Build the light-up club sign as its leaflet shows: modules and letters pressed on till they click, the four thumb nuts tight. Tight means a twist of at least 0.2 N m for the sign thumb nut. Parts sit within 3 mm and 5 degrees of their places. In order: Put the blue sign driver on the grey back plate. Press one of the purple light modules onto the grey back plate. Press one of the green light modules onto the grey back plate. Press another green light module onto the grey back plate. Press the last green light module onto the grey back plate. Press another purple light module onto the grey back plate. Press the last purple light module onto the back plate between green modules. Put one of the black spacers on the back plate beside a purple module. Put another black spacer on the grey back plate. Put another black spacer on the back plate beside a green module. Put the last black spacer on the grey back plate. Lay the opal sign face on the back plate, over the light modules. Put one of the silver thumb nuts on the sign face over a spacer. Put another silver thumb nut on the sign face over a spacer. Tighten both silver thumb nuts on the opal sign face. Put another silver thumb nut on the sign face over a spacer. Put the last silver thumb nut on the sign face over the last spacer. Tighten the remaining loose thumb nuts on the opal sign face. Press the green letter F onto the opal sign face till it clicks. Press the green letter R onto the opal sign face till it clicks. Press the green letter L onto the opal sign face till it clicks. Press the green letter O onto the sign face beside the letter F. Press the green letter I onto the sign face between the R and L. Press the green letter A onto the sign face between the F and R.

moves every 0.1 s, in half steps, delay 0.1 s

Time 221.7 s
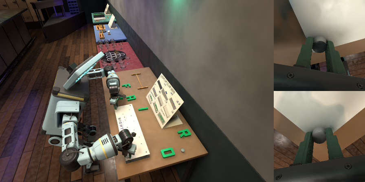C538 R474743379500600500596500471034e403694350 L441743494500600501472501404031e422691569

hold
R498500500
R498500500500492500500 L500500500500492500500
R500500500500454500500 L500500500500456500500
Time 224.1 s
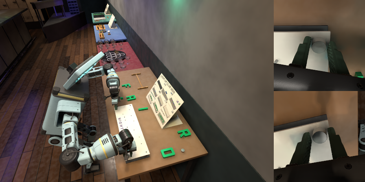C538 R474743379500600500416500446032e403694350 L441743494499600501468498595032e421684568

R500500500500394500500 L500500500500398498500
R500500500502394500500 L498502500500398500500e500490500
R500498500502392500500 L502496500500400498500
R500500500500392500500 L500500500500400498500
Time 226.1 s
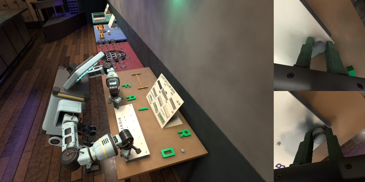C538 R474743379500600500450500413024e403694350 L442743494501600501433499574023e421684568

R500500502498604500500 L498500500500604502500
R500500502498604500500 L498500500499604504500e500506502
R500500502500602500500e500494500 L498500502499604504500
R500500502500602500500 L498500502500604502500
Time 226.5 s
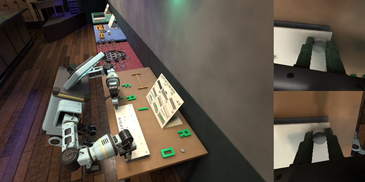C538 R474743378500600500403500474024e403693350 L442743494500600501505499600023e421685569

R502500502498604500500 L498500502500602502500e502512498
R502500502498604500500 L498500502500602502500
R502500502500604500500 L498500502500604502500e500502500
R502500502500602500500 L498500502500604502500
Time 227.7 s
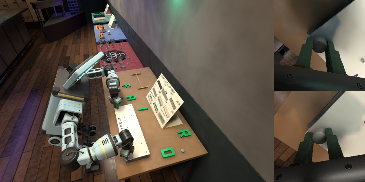C538 R473743379499600501550500587024e403693350 L442743494500600500567500426024e421690569

R502500500496604499500 L500500502502604500500
R502500500498604500500 L500500502500604500500
R502500500498602500500 L500500502500602502500
R502500498498604500500 L500500502502602502500e500500498
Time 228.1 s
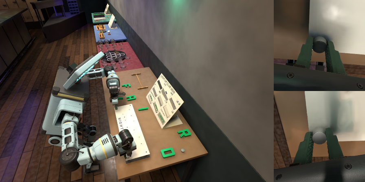C538 R474743379500600500599500517024e403693350 L441743494500600501485501401023e422692569

R502500498498604500500 L500500500500604500500
R500500498498602500500 L500500500500602500500
R500500500498604500500 L500500500500602502500e500500500
R500500500498596500500 L500500500500596502500
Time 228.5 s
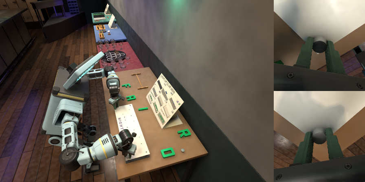C538 R474743379500600500581500442024e403693350 L442743494500600501420501440023e422692569

R500500500498560500500 L500500500500560500500
L500500500500522500500
R500500500500504500500
hold
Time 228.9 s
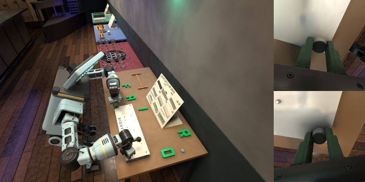C538 R474743379500600500563500422024e403693350 L442743494500600501407501464023e422692569

hold
R500500500500498500514 L500500500500498502514
R500500500500498500508 L500500500500500502508
L500500500500500500500
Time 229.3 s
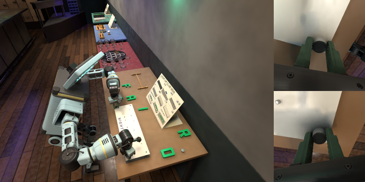C538 R474743379500600500563500422037e403693350 L442743494499600501407500463037e422693569

hold
R500500500500494500500 L500500500500492500500
R500500500500458500500 L500500500500456500500
R500500500500418500500 L500500500500418498500
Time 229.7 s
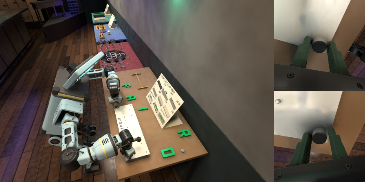C538 R474743379500600500568500426032e403693350 L442743494500600501410500457031e422693569

R500500500500400500500 L500500500500400498500e500494500
R500500500500396500500 L500500500500398500500
R500500500502396500500 L500500500500398500500
R500500500502396500500 L500500500500396498500e500496498
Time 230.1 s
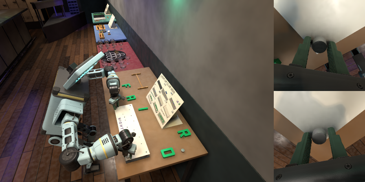C538 R474743379500600500600500492032e403693350 L442743494500600501462501408031e422692569

R500500500500396500500 L500500500502396498500
R500500500500398500500 L500500500502398500500
R500500500500396502500 L500500500500396500500e500496498
R500500500502396500500 L500500500500396498500
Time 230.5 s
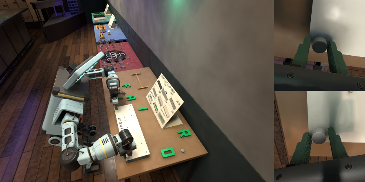C538 R474743379500600499569501572032e403694350 L442743494500600501548501412031e422691569

R500500500502396500500 L500500500500398498500e500492500
R500500500500398500500 L500500500500398500500
R500500500500398500500 L500500500500396500500
R500500500500396500500 L500500500500396500500e498488502
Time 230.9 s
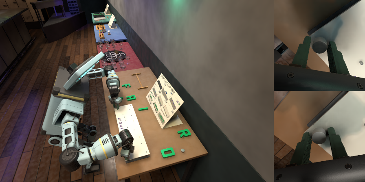C538 R474743379500600500498500600032e403694350 L442743494500600501596500472031e422691569

R500500500502396500500 L500500500500398500500
R500500500502398502500 L500500500502398498500
R500502500500398502500 L500502502502396500500
R500500500500396500500 L500498500500396500500e500492502
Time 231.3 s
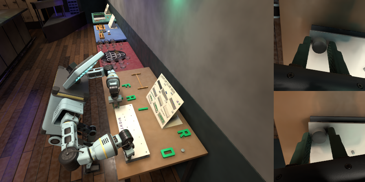C538 R474743379499600500428500569032e403693350 L442743494500600501588500548031e421689569

R500500500500396500500 L500500500500398498500
R500498500502396500500 L500500500500398498500
R500498500502396500500 L500498500500396500500e498490502
R500500500500396500500e498498500 L500500500500396500500
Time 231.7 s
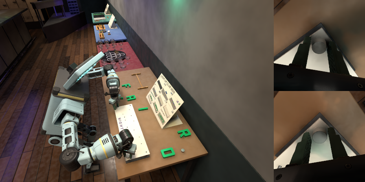C538 R474743379499600500400499507032e403693350 L441743494500600501538499592031e421687569

R500502500500396500500 L500500500500398498500
R500502500502396500500 L498502500500398500500e500494498
R500496500502398500500 L500496500500396500500
R500500500502398500500 L500502500500396500500
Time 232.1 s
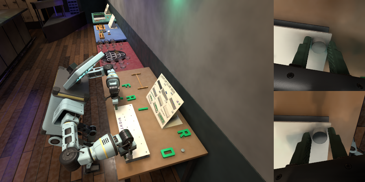C538 R474743379500600500425500434032e403693350 L441743494500600501462499592031e421686569

R500500500500396500500 L502500500500398498500e498484500
R500500500500396500500 L502500500502398498500
R500500500502398500500 L498500500500396500500
R500502500502404500500 L498502500500402500500
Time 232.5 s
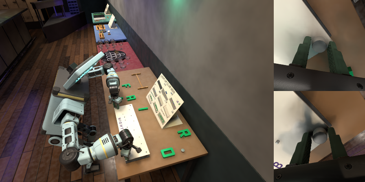C538 R474743379499600499494499400032e403693350 L442743494500600501408499538031e421684568

R500500500500440500500 L500500500500440500500
hold
hold
R500500500500500500500
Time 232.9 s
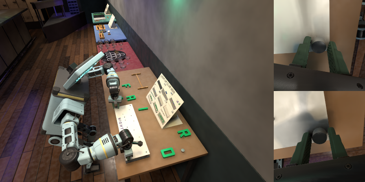C538 R474743379500600499529500404032e403693350 L441743494499600501400499502031e421683568

hold
R500500500500500500482 L500500500500500500482
hold
hold
hold
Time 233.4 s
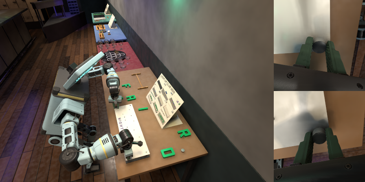C538 R474743379499600499530500404024e403693350 L442743494500600501400500502024e421683568

R500500500500508500500 L500500500500508500500
R500500500500544500500 L500500500500544500500
R500500500500582500500 L500500500500582500500
R500500500500600500500 L500500502500600500500
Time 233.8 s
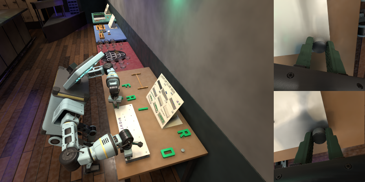C538 R474743379499600500497500400024e403693350 L442743494500600501406500534024e421685568

R500500500498602500500 L498500502500602502500e500502502
R500500502498604500500 L498500500500602502500
R500500502498604500500 L498500500500604502500
R500500502498604500500 L498500500500604502500
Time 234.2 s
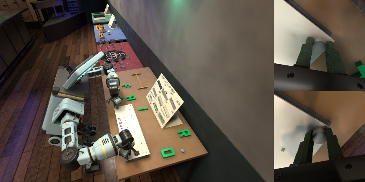C538 R474743379500600500427500431024e403693350 L442743494500600501458499591024e421686569

R500500502498602500500 L498500502500604502500
R500500502498602500500 L498500502500604502500e500502502
R500500502498604500500 L498500502500604502500
R502500502498604500500 L498500502500604502500
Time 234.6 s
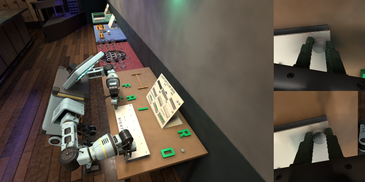C538 R474743379500600500400500503024e403692350 L442743494501600501534499594024e421688569

R502500502500602500500 L498500502502602502500
R502500502500604500500 L498500502501604504500e500502500
R502500502500604500500 L498500502501604504500
R502500502500604500500 L498500502500604502500
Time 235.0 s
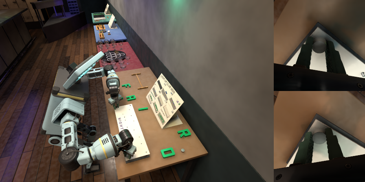C538 R473743379499600500425500566024e403692350 L442743494500600501586499551024e421689569

R502500502498602500500 L498500502500602502500
R502500500498602500500 L498500502500602502500
R502500500498604498500 L500500502500604502500e500498502
R502500500498604498500 L500500502499604504500
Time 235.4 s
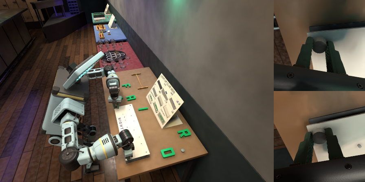C538 R473743379499600500503500600024e403692350 L442744494501600501594499466024e421691569

R502500500498604500500 L500500502502602502500
R502500500498604500500 L500500502502602502500
R502500500498602500500 L500500502502604502500
R502500500498604500500 L500500502502604502500e500498500
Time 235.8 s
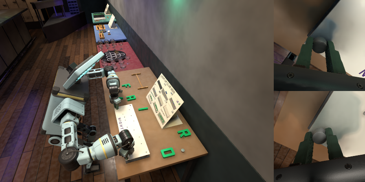C538 R473743379500600501566500575024e403692350 L442744494500600501551500414024e422692569

R502500500498604500500 L500500502502602502500
R502500500498604502500 L500500502502604502500
R502500500498602502500 L500500502500604502500
R502500500498604502500 L500500502500604502500e500498502
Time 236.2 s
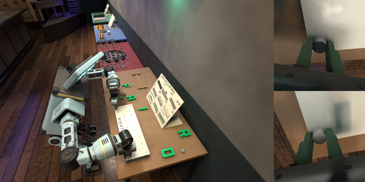C538 R474743379500600500600500507024e403692350 L442744494500600501475501403024e422693569

R500500500498604500500 L500500502500604502500
R500500500498604500500 L500500502500602502500
R500500500498596500500 L500500502500594502500
R500500500498560500500 L500500502500560502500
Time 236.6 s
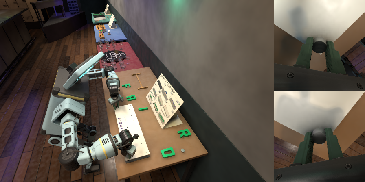C538 R474743379500600500576500435024e403692350 L442744494500600501414501448024e422694569

L500500502500522502500
hold
hold
R500500500498500500514 L500500502500498502514
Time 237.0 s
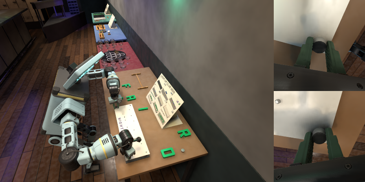C538 R474743379500600500563500423024e403692350 L442744494500600501406501465024e422694569

R500500500498500500508 L500500502500498502508
hold
R500500500500500500500
R500500500500494500500 L500500498500492500500
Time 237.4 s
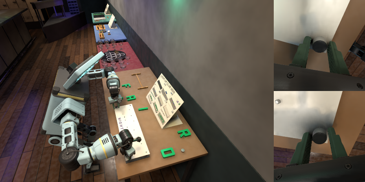C538 R474743379500600500563500423032e403692350 L442744495500600501407500464032e422694569

R500500500500456500500 L500500498500456500500
R500500500502416500500 L500500500500418498500
R500500500502400500500 L500500500502400498500e500496500
R500500500500398500500 L500500500502396500500
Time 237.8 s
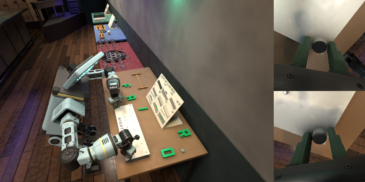C538 R474743379500600500590500455032e403692350 L442744495500600501429501429032e422694569

R500500500500398500500 L500500500500398500500
R500500500502396500500 L498500500500398498500e500496500
R500500500502396500500 L500500500500396498500
R500500500500398500500 L500500500500396500500
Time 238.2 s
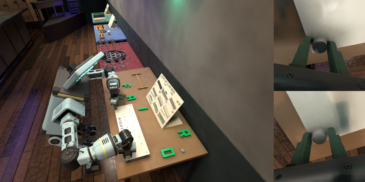C538 R474743379500600500595500532032e403692350 L441744494500600501500501400032e422693569

R500500500500398500500 L500500500500396500500e500496498
R500500500500396500500 L500500500502396498500
R500500498500396500500 L500500500502398498500
R500500500502398502500 L500500500500398500500e500496498
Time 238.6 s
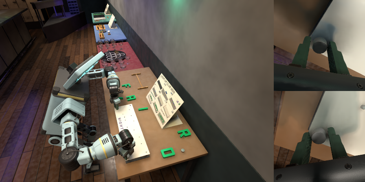C538 R474743379500600500536500593032e403692350 L441744494500600502578501437032e422693568

R500500500502398502500 L500500500500396500500
R500500500500396500500 L500500500500396498500
R500500500500396500500 L500500500500398498500e500496498
R500500500502398500500 L500500500500398500500
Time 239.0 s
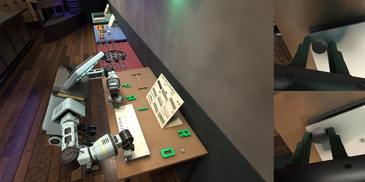C538 R474743379500600499468500595032e403693350 L441744494500600501600500501032e422692569

R500500500502398500500 L500500500500398500500e500494498
R500500500500396500500 L500500500500396500500
R500500500500396500500 L500498500500396498500
R500500500502398500500 L500500500500398498500e500494498
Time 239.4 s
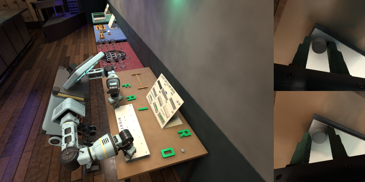C538 R474743379500600499407500536032e403692350 L441744494500600501563499578032e422692569

R500500500502398500500 L500500500500398500500
R500500500500396500500 L500500500500396500500
R500500500500396500500 L500500500500396500500e500494498
R500500500502398500500 L500500500500396500500
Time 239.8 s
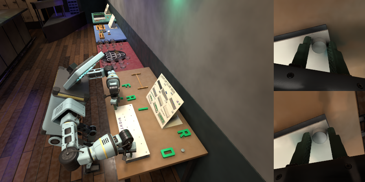C538 R474743379499600499409499459032e403693350 L442744494500600501490499599032e422690569

R500500500502398500500 L500500500502398500500
R500500500500396500500 L500500500502398498500e498488502
R500500500500396500500 L500500500500396498500
R500500500502398500500 L500500500500396498500
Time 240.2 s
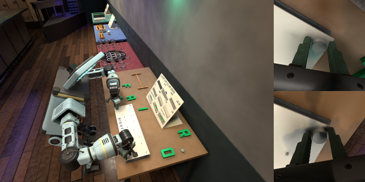C538 R474743379500600499464499407032e403692350 L442743494500600501422499563032e421688569

R500502500502396500500 L500502500500396500500
R500500500502404500500 L500498500500404500500e500492498
R500500500500440500500 L500500500500440500500
hold
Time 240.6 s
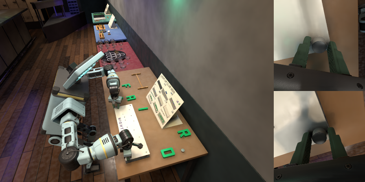C538 R474743379499600500528500404032e403692350 L441744494499600501400499503032e421688569

hold
R500500500500500500500
hold
R500500500500500500482 L500500500500500500482
hold
